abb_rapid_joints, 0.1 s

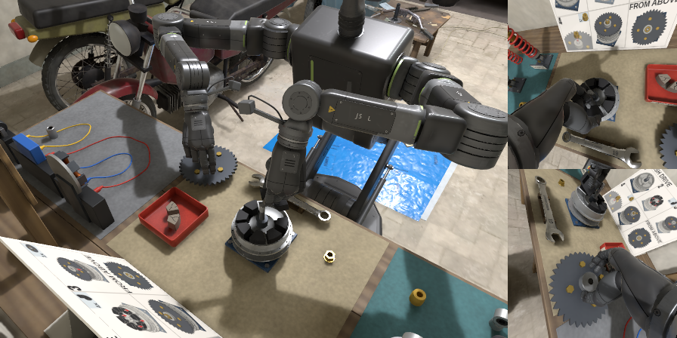R joints 107 61 -89 121 83 -58 19, 480 -164 45, 0 0 -100, 71 70 0, 49, tips 15 15 124, 23 81 125, 7 77 125, -10 41 65, -22 39 59. L joints 122 30 -93 102 83 -88 112, 538 61 119, -8 -34 -94, -81 -53 27, 11, tips 15 -29 124, 15 -63 125, 7 -45 63, -10 -42 56, -22 -41 51. Torso joints 147. Base. Camera 976 347 713, -57 -42 -70, -59 81 0
T_ROB_R: MoveAbsJ [106.6,60.9,-88.8,121.1,83.0,-57.8,18.7], vmax, fine, tool0;
T_ROB_R: g_MoveTo 49.4;
T_ROB_R: Set_thumb [14.8,14.6,124.4];
T_ROB_R: Set_index [23.4,81.1,125.0];
T_ROB_R: Set_middle [6.5,76.8,124.8];
T_ROB_R: Set_ring [-9.6,40.6,64.6];
T_ROB_R: Set_little [-21.6,39.0,59.0];
T_ROB_L: MoveAbsJ [121.7,29.5,-93.2,102.2,83.1,-87.7,112.1], vmax, fine, tool0;
T_ROB_L: g_MoveTo 10.6;
T_ROB_L: Set_thumb [15.1,-28.6,124.0];
T_ROB_L: Set_index [15.2,-63.4,124.9];
T_ROB_L: Set_middle [6.7,-44.9,63.0];
T_ROB_L: Set_ring [-9.9,-42.0,56.2];
T_ROB_L: Set_little [-21.6,-41.4,51.0];
Set_torso [147.4];
Set_base [0.0,0.0,0.0];

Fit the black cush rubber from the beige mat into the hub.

T_ROB_R: MoveAbsJ [106.5,60.9,-88.8,121.1,82.9,-57.7,18.7], vmax, fine, tool0;
T_ROB_R: g_MoveTo 47.9;
T_ROB_R: Set_thumb [15.1,16.8,124.4];
T_ROB_R: Set_index [23.5,80.3,125.2];
T_ROB_R: Set_middle [6.5,76.9,124.8];
T_ROB_R: Set_ring [-9.6,40.8,64.0];
T_ROB_R: Set_little [-21.5,39.1,59.1];
T_ROB_L: MoveAbsJ [121.2,29.5,-93.3,102.2,82.8,-87.3,112.1], vmax, fine, tool0;
T_ROB_L: g_MoveTo 0.0;
T_ROB_L: Set_thumb [16.0,-42.4,120.0];
T_ROB_L: Set_index [17.1,-51.4,121.2];
T_ROB_L: Set_middle [6.6,-45.0,62.9];
T_ROB_L: Set_ring [-10.0,-42.2,56.0];
T_ROB_L: Set_little [-21.2,-41.4,50.9];
Set_base [0.0,-0.2,0.0];
